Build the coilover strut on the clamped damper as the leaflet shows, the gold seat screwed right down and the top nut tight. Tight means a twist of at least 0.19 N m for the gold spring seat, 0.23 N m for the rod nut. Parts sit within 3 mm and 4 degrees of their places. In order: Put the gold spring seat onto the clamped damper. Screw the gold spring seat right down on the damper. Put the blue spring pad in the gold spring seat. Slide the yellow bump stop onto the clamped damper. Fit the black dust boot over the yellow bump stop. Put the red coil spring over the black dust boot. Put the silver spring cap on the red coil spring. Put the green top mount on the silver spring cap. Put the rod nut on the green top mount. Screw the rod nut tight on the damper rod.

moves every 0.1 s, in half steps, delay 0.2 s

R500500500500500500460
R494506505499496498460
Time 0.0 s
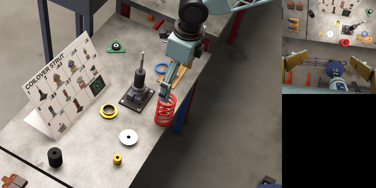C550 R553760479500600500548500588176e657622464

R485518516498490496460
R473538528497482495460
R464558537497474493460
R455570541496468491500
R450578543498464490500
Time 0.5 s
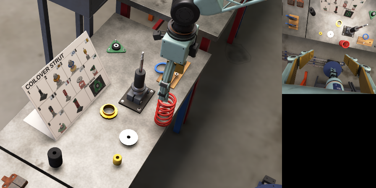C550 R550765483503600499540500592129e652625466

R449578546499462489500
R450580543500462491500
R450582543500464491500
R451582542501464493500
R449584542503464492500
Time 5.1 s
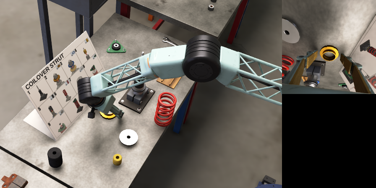C550 R496873532523588541412500548099e571729481

hold
hold
R500500500
R500488500
R498470501500498500500
R498438501500492500500
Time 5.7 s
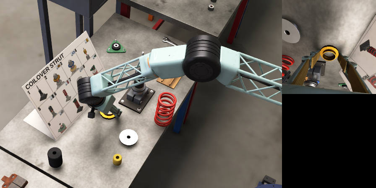C550 R496873532523588541412500548083e571729481

R498416501500484500500
R498402501500480500500
R501404502499480498500
R501426502499486498500
R501450502499490498500
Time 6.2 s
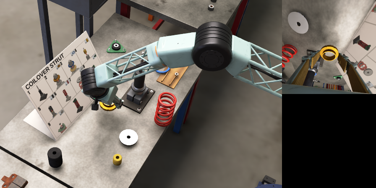C550 R495854532516588544407499537083e575714479

R500478500
hold
hold
hold
hold
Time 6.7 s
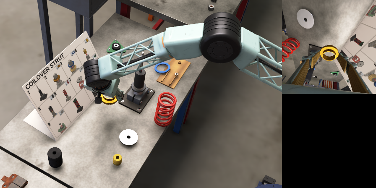C550 R496845532514588544405500531083e579704479

hold
R501500502
hold
hold
hold
R504484503500496500500
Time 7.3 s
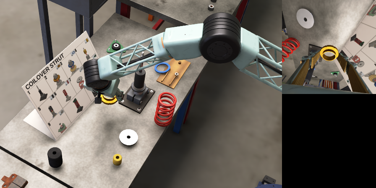C550 R496845533514588545405500531083e579704479

R510462507500492500500
R516432510500484500500
R522412514500478500500
R528396518499476498500
R527388520499474498500
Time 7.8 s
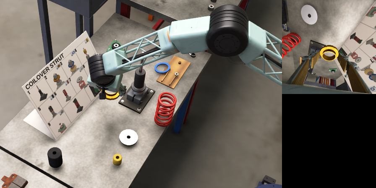C550 R498836534510588546403499523083e583696479

R526386519498474496500
R527386516498474496500
R525388517499476498500
R528394522499474498500
R539406532499472498500
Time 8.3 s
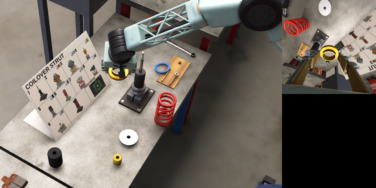C550 R505807539498588547400499498083e600669479

R556420545499472498500
R572438555499472498500
R581458560499474498500
R575494553499478498500
R561524542499484498500
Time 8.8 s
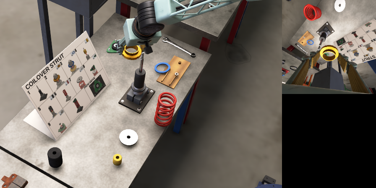C550 R519787549486588545404499472083e622648483

R536560525501490497500
R517582512
R504594503
R501594502
R502588499
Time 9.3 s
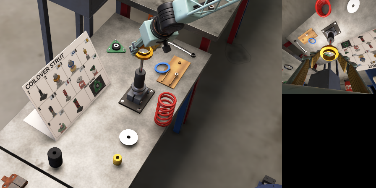C550 R530799557482588543408500461083e629644490

R504584498
R503570496
R502552495
R500524496
R499508498
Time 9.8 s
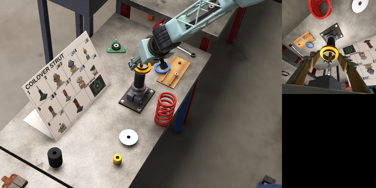C550 R530820557482588544408500462083e617655494

hold
hold
R500512500
R497524499
R495538498
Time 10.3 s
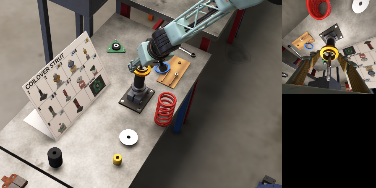C550 R530822557482588543408500462083e616656494

R496542497
R497556499
R498570501
R498570501
R502560499
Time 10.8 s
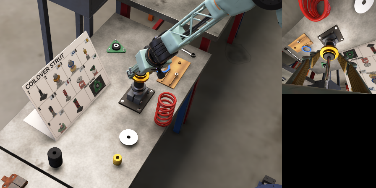C550 R529834556482588543408500462083e610663496

R503544496
R500530496
R501520497
R502518499
R503512501
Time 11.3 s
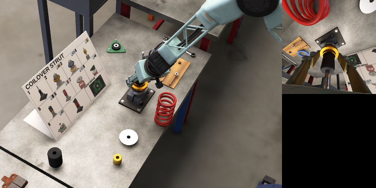C550 R529847556482588544408500462083e603672498

hold
hold
R500504500497516499500
R501502502498532501500
R499502503501554502500
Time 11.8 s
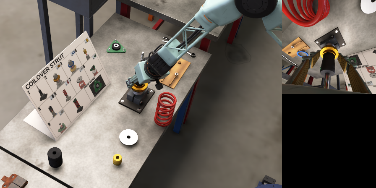C550 R529849556482588544407500462083e602673498

R501500502505568502500
R499500503505578502500
R499500503504580503500
R499500503505582502500
R499500503505582502500
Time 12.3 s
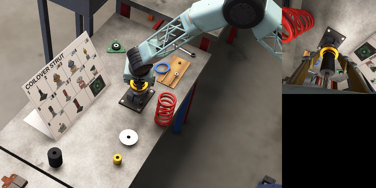C550 R529849556510589544402501520083e595682495

R499500503505582502500
R500500504505580502500
R502500504505580502500
R502500504505582502500
R502500504504582503500
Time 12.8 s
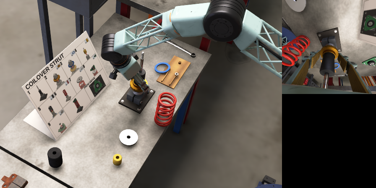C550 R528849556540588525443502582083e586702502

R502500504505582502500
R501500502505582502500
R503502501504584500500
R503502501504584500500
R504502498504584500500
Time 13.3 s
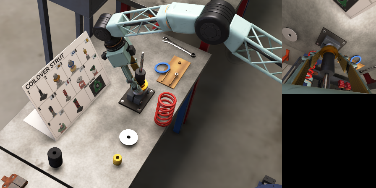C550 R528849557547588491516502599083e585721518

R504502498504584500500
R504500498504584498500
R501500497502584495500
R501500497500582496500
R501502497500584496500
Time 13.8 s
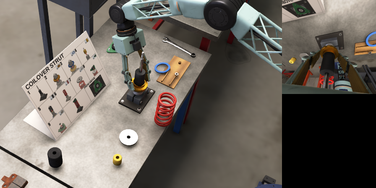C550 R529849557526589462581502559083e594719534

R501502497500584496500
R501502497498582496500
R498502496498580496500
R498502496498580496500
R498500496498580496500
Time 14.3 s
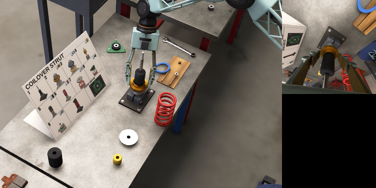C550 R529849557491588454599502485083e608700542

R496500497496578495500
R495500498496578495500
R494500496497576495500
R494500496497572493500
R494500496497556493500
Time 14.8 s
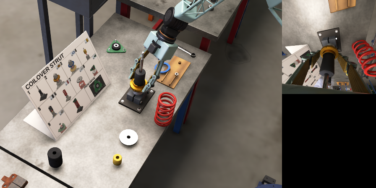C550 R530849557460587472560503420083e618681539

R495500498495538494500
R495500498496516495500
hold
hold
R498500501
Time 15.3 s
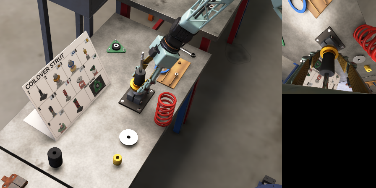C550 R530849557455589490525502403083e618673529

R498500501495500498517
hold
hold
hold
R500500500498496501500
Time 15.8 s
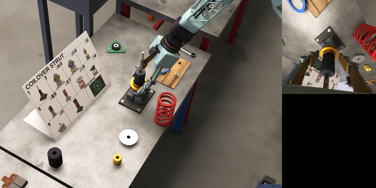C550 R530849557455589489525501403099e619673530

R500504500500484500500
R500506500500466500500
R498506501498442501500
R498502501498424501500
R498502501497412499500
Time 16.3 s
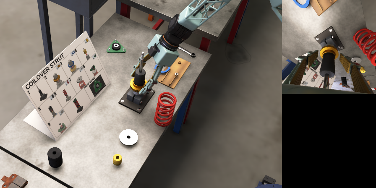C550 R530850557457589482541501409100e618676533

R498500501497406499500
R497502504497404499500
R498502501498404501500
R497502499498406501500
R497504499497406499500
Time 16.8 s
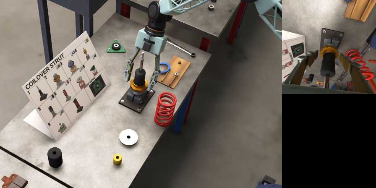C550 R529849557485589456594500467100e613692541

R494504496499404498500
R495502494499404498500
R497500493499404498500
R497502495501404497500
R497504493501404497500
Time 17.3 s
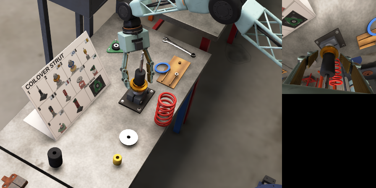C550 R529849557522588459587501549100e598715538

R497500493501404497500
R497502495502404499500
R498500496504402498500
R497498495504402498500
R495500494504402500500
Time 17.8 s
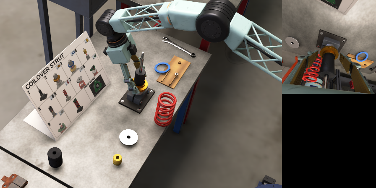C550 R528850557545589489521502598100e586723523

R497498495504402500500
R499496494503402501500
R499498494503404501500
R502496495504404503500
R502498495502402504500
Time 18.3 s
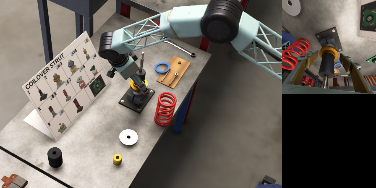C550 R528850557538588528439502579100e585707504

R502496495499404503500
R502498495498406501500
R502498495498412501500
R502500495498428501500
R503500496496448502468
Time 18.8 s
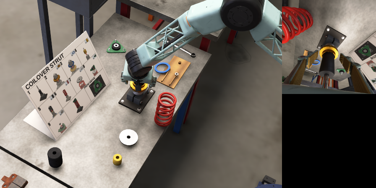C550 R529850556504588547400501506100e594684495

R501502497496472502500
hold
hold
hold
hold
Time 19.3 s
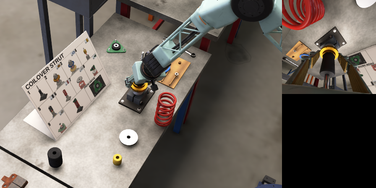C550 R529850556488588545404500473083e600676497

R497502499500502500500
R497502499500514500500
R497504499500532500500
R496504502501554502500
R496504502504570500500
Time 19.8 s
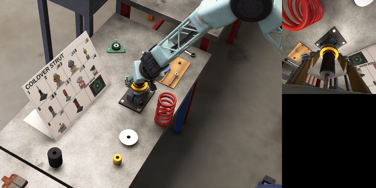C550 R529850556491589545402500480083e600676497

R495504503504580500500
R496504500505584502500
R496504502505584502500
R496502502506584504500
R497502504506584504500
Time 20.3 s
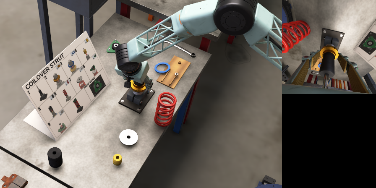C550 R529850556524589539412503548083e590690497

R498502501504586505500
R499502503506586504500
R499504503506586504500
R499504503506586504500
R499504503505586502500
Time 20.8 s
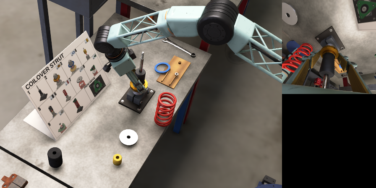C550 R528850556547588511473503596083e584713509

R499504503507586501500
R498502501506586499500
R500502500506588499500
R500502500506588499500
R500502500505588497500
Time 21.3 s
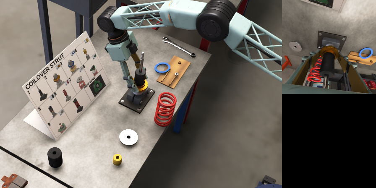C550 R528850557541588475549502587083e587726526

R500502500503586496500
R500504500503586496500
R500504500501586497500
R500502500500588496500
R500502500498586496500
